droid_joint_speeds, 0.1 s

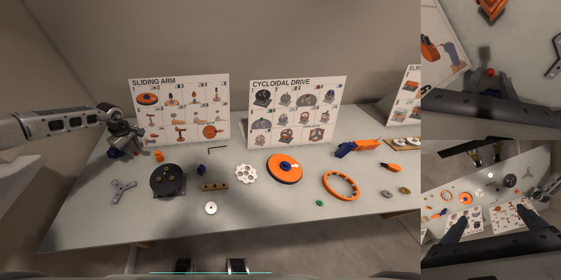R joints 156 1 -115 53 -24 115 -128, 340 -17 613, 0 0 -100, 0 100 0, 110. L joints 77 49 -104 74 -92 65 -89, 495 338 29, 0 0 -100, -90 43 0, 40. Torso joints 460. Base. Head 0 49. Camera 118 0 530, 66 0 -75, 0 -100 0

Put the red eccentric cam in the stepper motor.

[0.00, 0.01, 0.00, 0.01, 0.00, 0.00, 0.00, 0.00, -0.10, -0.08, 0.00, -0.14, 0.01, -0.07, 0.05, 0.64, 0.000, 0.000, 0.000, 0.00, 0.00, 0.00]
